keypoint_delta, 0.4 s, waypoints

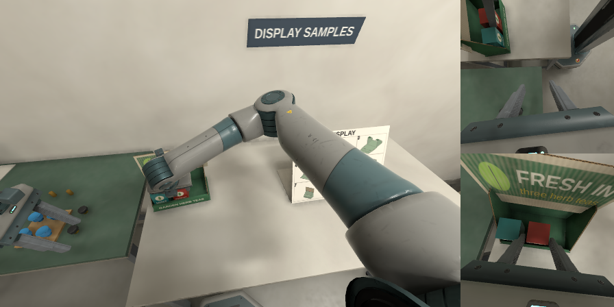R -205 584 384, -10 91 41, 97 0 24, 65. L -451 501 183, 25 96 7, 24 0 -97, 65. Base. Head -11 45. Camera 683, 0 71 71, 100 0 0

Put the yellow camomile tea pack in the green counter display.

R550450480485500496515500504 L499500499501501501501501501 B500500500 E501500
